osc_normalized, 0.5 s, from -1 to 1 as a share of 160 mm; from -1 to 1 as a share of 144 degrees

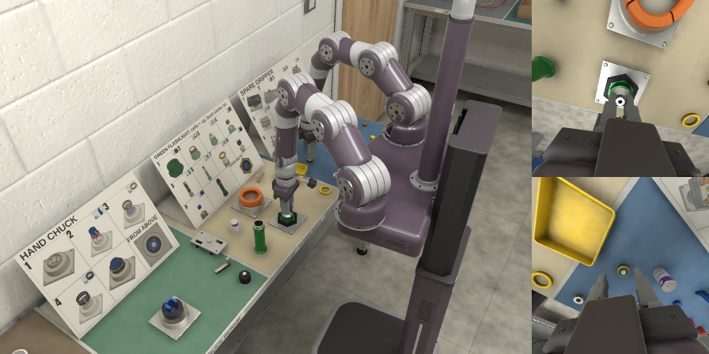R 438 -321 53, -1 0 -100, 70 -71 -1, 47. L 367 10 62, -1 0 -100, 0 -100 0, 17. Base. Camera -197 1077 1221, 39 -66 -64, -88 -48 -5

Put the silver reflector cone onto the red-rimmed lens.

[-0.001, -0.043, -0.174, 0.000, 0.000, 0.000, 0.00, 0.003, 0.001, -0.005, 0.000, 0.000, 0.000, 0.72, 0.000, 0.000, 0.000]
